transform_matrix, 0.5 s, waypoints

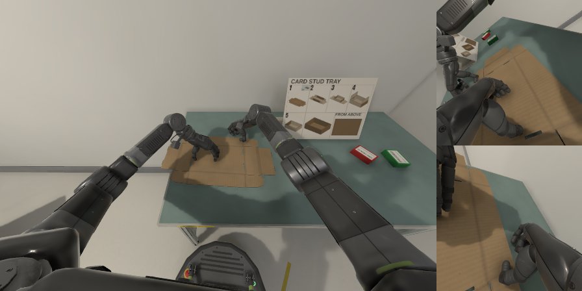R 657 -26 2, -9 -4 -100, 67 74 -9, 26, tips 16 17 107, 17 73 107, 6 44 74, -10 40 66, -22 39 59. L 494 118 17, -9 -2 -100, -11 99 -1, 79, tips 15 0 124, 21 -94 126, 4 -94 124, -12 -95 122, -28 -94 107. Base. Head 6 46. Camera 95 10 571, 66 8 -75, 11 -99 0
right matrix: -0.735 0.672 -0.087 0.657 0.677 0.735 -0.040 -0.026 0.037 -0.089 -0.995 0.002; gripper: 0.026; thumb: 0.016 0.017 0.107; index: 0.017 0.073 0.107; middle: 0.006 0.044 0.074; ring: -0.010 0.040 0.066; little: -0.022 0.039 0.059
left matrix: -0.990 -0.110 -0.088 0.494 -0.109 0.994 -0.019 0.118 0.090 -0.009 -0.996 0.017; gripper: 0.079; thumb: 0.015 0.000 0.124; index: 0.021 -0.094 0.126; middle: 0.004 -0.094 0.124; ring: -0.012 -0.095 0.122; little: -0.028 -0.094 0.107
base: 0.000 0.000 0.000
head: 0.110 0.798

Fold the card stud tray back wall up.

right matrix: -0.736 0.672 -0.084 0.645 0.676 0.735 -0.041 -0.027 0.034 -0.087 -0.996 -0.004; gripper: 0.028; index: 0.017 0.076 0.108; middle: 0.006 0.044 0.075; little: -0.021 0.038 0.060
left matrix: -0.988 -0.117 -0.106 0.492 -0.117 0.993 -0.004 0.121 0.106 0.009 -0.994 0.005; gripper: 0.078; thumb: 0.015 -0.001 0.124; middle: 0.004 -0.094 0.125; ring: -0.013 -0.094 0.122; little: -0.028 -0.096 0.107
head: 0.104 0.798
